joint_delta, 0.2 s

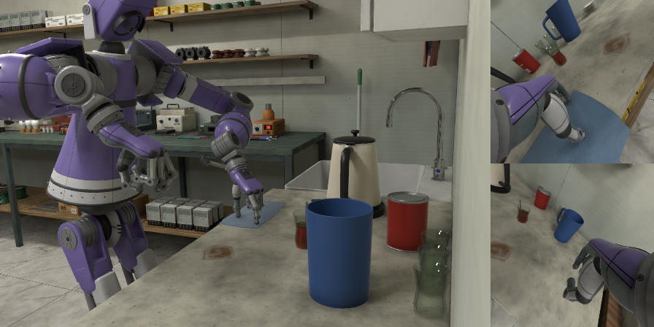R joints 111 95 -103 120 -103 52 -162, 390 -370 206, 0 0 -100, 98 21 0, 11, tips 17 28 106, 17 66 108, 6 43 74, -10 40 66. L joints 66 52 -95 123 19 -56 65, 368 98 15, 0 0 -100, -90 44 0, 44, tips 15 -6 124, 15 -87 125, 6 -44 74, -10 -40 66. Torso joints 527. Camera 888 -1010 415, -42 89 -20, 91 42 -4

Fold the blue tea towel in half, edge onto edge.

R500500500500501500500501t500500500i501500500m500500499r500500500 L506448505471518485489499t500500500i500500500m500500500r500500500
